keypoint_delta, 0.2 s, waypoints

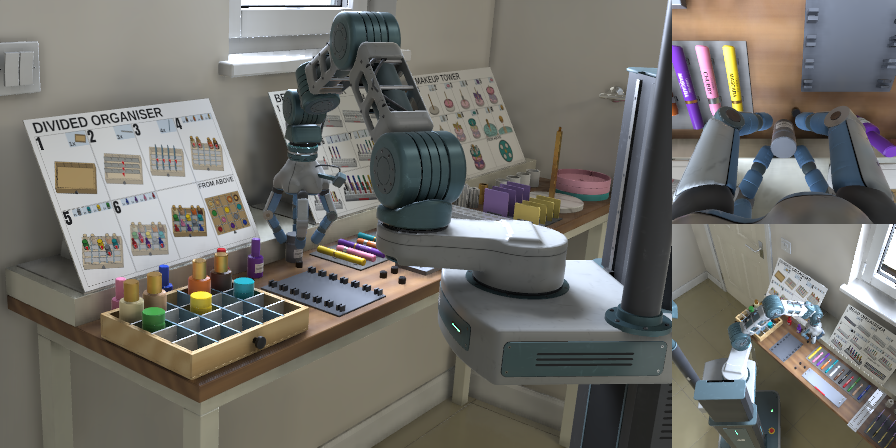R -47 532 1691, 0 100 0, -99 0 -11, 48, tips 0 -34 158, 34 0 157, 0 33 158, -34 0 157. Base. Camera 589, 1 29 96, 100 -5 0

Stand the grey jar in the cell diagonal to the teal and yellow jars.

R500500500487500498513500502t500509500i494500500m500496500r502500500 B500500500
